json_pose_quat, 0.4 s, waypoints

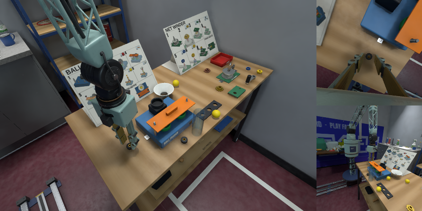R 655 125 52, 0 0 -100, 33 -94 0, 45. Base. Camera 525 -275 626, 44 57 -70, 74 -67 -8
{"arm": {"position": [0.655, 0.125, 0.052], "rotation": [0.001, 0.986, 0.168, 0.001], "gripper": 0.045}, "base": [0.000, 0.000, 0.000]}

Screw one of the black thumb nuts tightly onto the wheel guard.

{"arm": {"position": [0.654, 0.126, 0.029]}}
